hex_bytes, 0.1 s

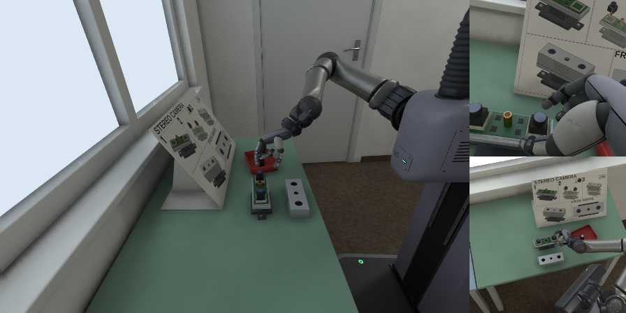R 60 348 562, -24 77 -59, -93 -1 36, 26, tips 13 13 105, 13 66 106, 5 37 62, -8 34 55. Base. Camera 458, -5 49 87, 100 10 0

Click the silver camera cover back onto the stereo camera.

7D672C81687F7E3783AE7800800800800800800800800800800800800800800800
